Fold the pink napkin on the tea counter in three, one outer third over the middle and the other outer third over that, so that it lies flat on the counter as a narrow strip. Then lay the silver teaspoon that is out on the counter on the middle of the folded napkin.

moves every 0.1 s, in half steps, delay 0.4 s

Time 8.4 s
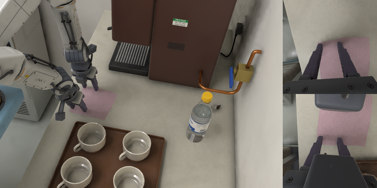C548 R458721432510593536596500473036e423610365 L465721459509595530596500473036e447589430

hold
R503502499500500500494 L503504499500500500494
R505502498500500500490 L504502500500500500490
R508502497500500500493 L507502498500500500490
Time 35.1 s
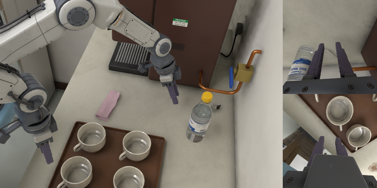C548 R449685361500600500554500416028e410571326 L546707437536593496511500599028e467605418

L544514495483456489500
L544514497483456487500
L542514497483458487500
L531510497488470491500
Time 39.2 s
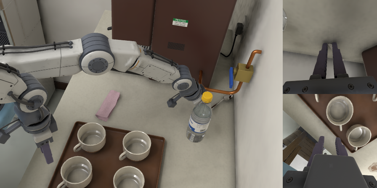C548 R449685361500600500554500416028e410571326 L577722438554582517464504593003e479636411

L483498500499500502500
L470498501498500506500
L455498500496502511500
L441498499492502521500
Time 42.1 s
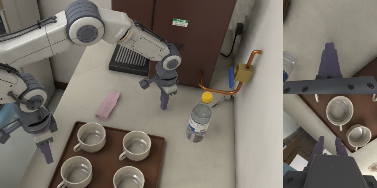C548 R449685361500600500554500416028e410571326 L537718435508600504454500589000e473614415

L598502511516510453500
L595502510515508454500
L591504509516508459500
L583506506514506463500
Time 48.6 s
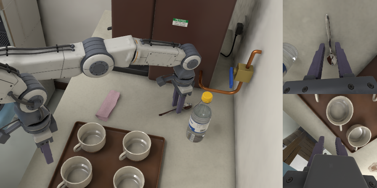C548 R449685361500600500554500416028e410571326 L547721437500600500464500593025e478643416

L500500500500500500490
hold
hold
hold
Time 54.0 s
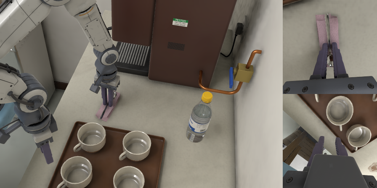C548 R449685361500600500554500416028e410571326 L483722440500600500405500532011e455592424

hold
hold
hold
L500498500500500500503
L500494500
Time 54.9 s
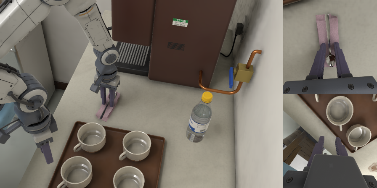C548 R449685361500600500554500416028e410571326 L483722440500600500405500532020e455592424

L484394503500500500530
L467378507
L455382506
L461416507
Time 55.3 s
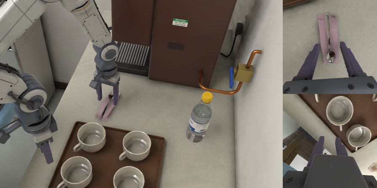C548 R449685361500600500554500416028e410571326 L483716440500600500405500532050e453589422

L478454502
hold
hold
hold
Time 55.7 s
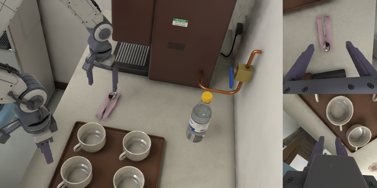C548 R449685361500600500554500416028e410571326 L478697441500600500405500532080e441577417

hold
hold
hold
hold
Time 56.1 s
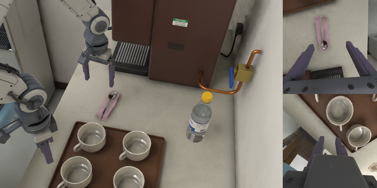C548 R449685361500600500554500416028e410571326 L476694441500600500405500532080e436574415

hold
hold
hold
hold
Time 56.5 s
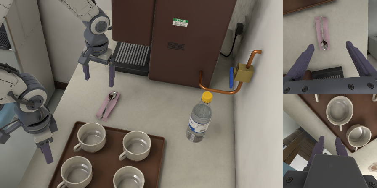C548 R449685361500600500554500416028e410571326 L476694441500600500405500532080e436574415

hold
hold
hold
hold
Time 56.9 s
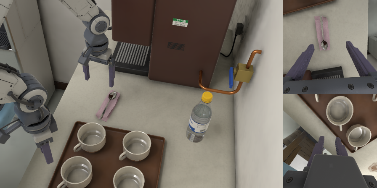C548 R449685361500600500554500416028e410571326 L476694441500600500405500532080e436574415

done
